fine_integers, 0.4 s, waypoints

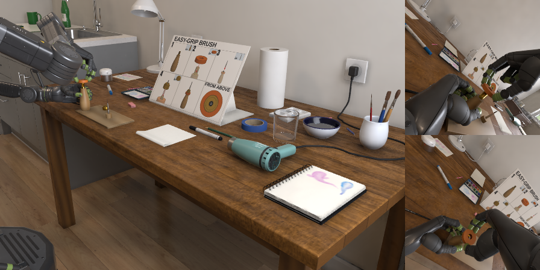R 470 -46 132, -6 -9 -99, 100 -1 -6, 31, tips 15 23 124, 24 69 125, 6 69 125, -10 43 57, -22 42 52. L 470 -49 73, 17 -99 -2, -99 -17 0, 23, tips 16 -24 124, 21 -61 125, 5 -64 125, -12 -66 121, -28 -61 109. Base. Camera -193 -1395 476, 64 67 -37, 72 -69 0
47021,-4649,13207,22116,21942,-1723,3099,1488,2322,12433,2383,6934,12518,649,6908,12526,-1027,4297,5742,-2158,4176,5209,47004,-4897,7312,13448,-11387,13258,2319,1585,-2437,12443,2087,-6130,12547,457,-6382,12529,-1230,-6578,12106,-2770,-6057,10873,0,0,0

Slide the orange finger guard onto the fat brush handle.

46952,-4687,12767,22115,21944,-1718,1553,1506,3054,12243,2341,6622,12450,648,6495,12407,-1064,4244,5688,-2118,4173,5217,47015,-4835,7194,13469,-11402,13247,806,1351,-3433,12236,2107,-5589,12343,431,-6054,12399,-1228,-6580,12139,-2771,-6062,10871,-2,-5,1
